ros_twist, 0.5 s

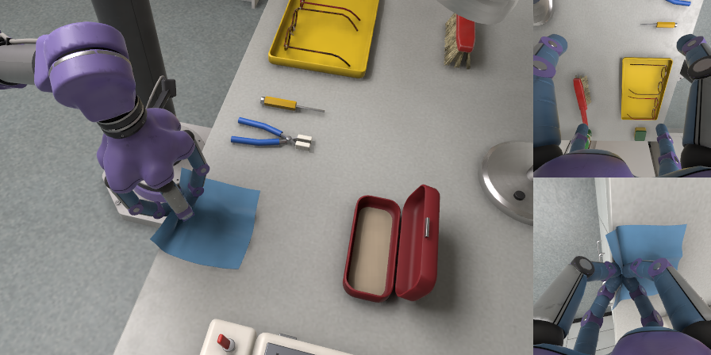R 626 -472 23, 22 8 -97, 88 -44 17, 6, tips 0 -14 176, 12 1 175, 2 12 175, -12 -2 174. L 736 -40 298, 0 0 -100, -42 -91 0, 195, tips 0 110 179, 110 0 179, 0 -110 179, -110 0 179. Camera 952 -718 622, -33 49 -81, 83 55 0

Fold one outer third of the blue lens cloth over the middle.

right_twist: {linear: {x: 0.026, y: 0.007, z: 0.030}, angular: {x: -0.06, y: 0.18, z: 0.00}}
right_gripper: {position: 0.000}
right_thumb: {thumb_x: 0.000, thumb_y: 0.000, thumb_z: 0.000}
right_index: {index_x: 0.000, index_y: 0.000, index_z: 0.000}
right_middle: {middle_x: 0.000, middle_y: 0.000, middle_z: 0.000}
right_ring: {ring_x: 0.000, ring_y: 0.000, ring_z: 0.000}
left_twist: {linear: {x: 0.000, y: 0.000, z: 0.000}, angular: {x: 0.00, y: 0.00, z: 0.00}}
left_gripper: {position: 0.195}
left_thumb: {thumb_x: 0.000, thumb_y: 0.000, thumb_z: 0.000}
left_index: {index_x: 0.000, index_y: 0.000, index_z: 0.000}
left_middle: {middle_x: 0.000, middle_y: 0.000, middle_z: 0.000}
left_ring: {ring_x: 0.000, ring_y: 0.000, ring_z: 0.000}
